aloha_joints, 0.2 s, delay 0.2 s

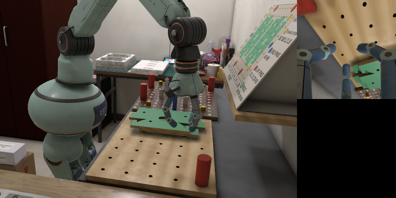R joints 37 39 82 6 53 -164, 481 -347 1006, 7 1 -100, -55 83 -3, 48, tips 0 -32 146, 28 16 146, -28 16 146. Torso joints 320. Base. Camera 500 -1054 1311, -17 93 -32, 98 19 3
[0.644, 0.680, 1.434, 0.110, 0.926, -2.864, 0.34, 0.000, -0.032, 0.146, 0.028, 0.016, 0.146, -0.028, 0.016, 0.146, 0.320, 0.000, 0.000, 0.000]

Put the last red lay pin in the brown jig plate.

[0.710, 0.923, 0.971, 0.103, 1.141, -2.898, 0.34, 0.000, -0.032, 0.146, 0.028, 0.016, 0.146, -0.028, 0.016, 0.146, 0.320, 0.000, 0.000, 0.000]
